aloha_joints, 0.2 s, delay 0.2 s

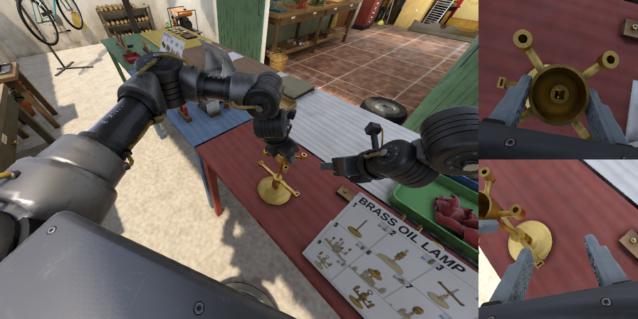R joints 99 34 -98 125 -62 -29 -34, 550 -121 284, 55 31 -77, 49 -87 0, 59. L joints 93 16 -94 103 -70 -22 -37, 578 32 245, 43 -25 -87, -52 -86 -1, 60. Torso joints 849. Base. Camera 124 29 702, 62 24 -75, 36 -93 0
[1.627, 0.281, -1.635, 1.803, -1.217, -0.387, -0.644, 0.54, 1.733, 0.587, -1.717, 2.173, -1.088, -0.514, -0.585, 0.54, 0.849, 0.000, 0.000, 0.000]

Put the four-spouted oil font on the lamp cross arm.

[1.611, 0.279, -1.642, 1.807, -1.206, -0.406, -0.646, 0.45, 1.733, 0.589, -1.717, 2.177, -1.089, -0.516, -0.583, 0.54, 0.849, 0.000, 0.000, 0.000]
